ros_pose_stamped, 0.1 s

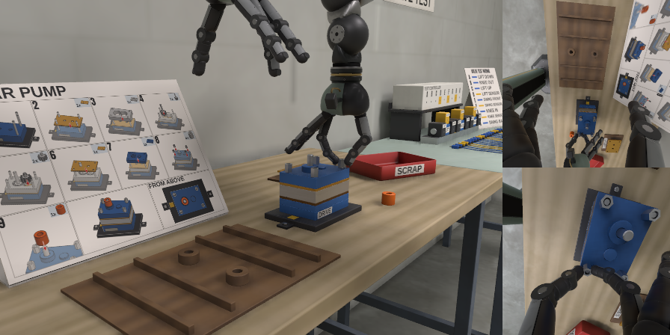R 415 -44 114, 0 0 -100, 95 30 0, 9, tips 0 -12 145, 23 104 128, 0 14 145, -23 103 128. L 426 254 292, 0 0 -100, 100 0 0, 126, tips 0 76 145, 23 -103 129, 0 -74 147, -23 -103 129. Base. Camera -32 737 287, 65 -73 -21, -75 -66 -1
right_pose: {position: {x: 0.4145, y: -0.0435, z: 0.1141}, orientation: {x: 0.591, y: 0.807, z: 0.001, w: 0.000}}
right_gripper: {position: 0.0086}
right_thumb: {thumb_x: 0.0000, thumb_y: -0.0124, thumb_z: 0.1449}
right_index: {index_x: 0.0230, index_y: 0.1039, index_z: 0.1279}
right_middle: {middle_x: 0.0000, middle_y: 0.0139, middle_z: 0.1452}
right_ring: {ring_x: -0.0230, ring_y: 0.1033, ring_z: 0.1282}
left_pose: {position: {x: 0.4260, y: 0.2541, z: 0.2921}, orientation: {x: 0.708, y: 0.706, z: 0.000, w: 0.001}}
left_gripper: {position: 0.1261}
left_thumb: {thumb_x: 0.0000, thumb_y: 0.0755, thumb_z: 0.1450}
left_index: {index_x: 0.0230, index_y: -0.1026, index_z: 0.1288}
left_middle: {middle_x: 0.0000, middle_y: -0.0741, middle_z: 0.1465}
left_ring: {ring_x: -0.0230, ring_y: -0.1027, ring_z: 0.1291}
base: {forward: 0.0000, left: 0.0000, turn_left: 0.000}

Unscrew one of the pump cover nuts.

right_pose: {position: {x: 0.4148, y: -0.0444, z: 0.1142}, orientation: {x: 0.438, y: 0.899, z: 0.000, w: 0.000}}
right_gripper: {position: 0.0000}
right_thumb: {thumb_x: 0.0000, thumb_y: -0.0080, thumb_z: 0.1433}
right_index: {index_x: 0.0230, index_y: 0.1034, index_z: 0.1283}
right_middle: {middle_x: 0.0000, middle_y: 0.0046, middle_z: 0.1416}
right_ring: {ring_x: -0.0230, ring_y: 0.1034, ring_z: 0.1281}
left_pose: {position: {x: 0.4260, y: 0.2541, z: 0.2920}, orientation: {x: 0.709, y: 0.706, z: 0.000, w: 0.001}}
left_thumb: {thumb_x: 0.0000, thumb_y: 0.0757, thumb_z: 0.1449}
left_index: {index_x: 0.0230, index_y: -0.1027, index_z: 0.1287}
left_ring: {ring_x: -0.0230, ring_y: -0.1022, ring_z: 0.1292}
